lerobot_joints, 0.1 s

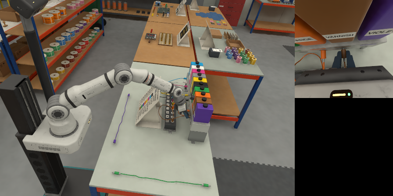R joints -20 58 63 -21 32 37, 822 236 138, 50 -2 -87, -3 -100 0, 13. Torso joints 604. Base. Camera 568 -785 1066, -2 78 -62, 99 8 7
{"j1.pos": -20.2, "j2.pos": 58.2, "j3.pos": 63.3, "j4.pos": -20.6, "j5.pos": 32.3, "j6.pos": 37.1, "grip.pos": 12, "t1.pos": 603.7, "forward.pos": 0.0, "left.pos": 0.0, "turn_left.pos": 0.0}

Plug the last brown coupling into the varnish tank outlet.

{"j1.pos": -20.0, "j2.pos": 59.1, "j3.pos": 61.7, "j4.pos": -20.4, "j5.pos": 32.5, "j6.pos": 36.7, "grip.pos": 0, "t1.pos": 603.6, "forward.pos": 0.2, "left.pos": 0.0, "turn_left.pos": 0.0}
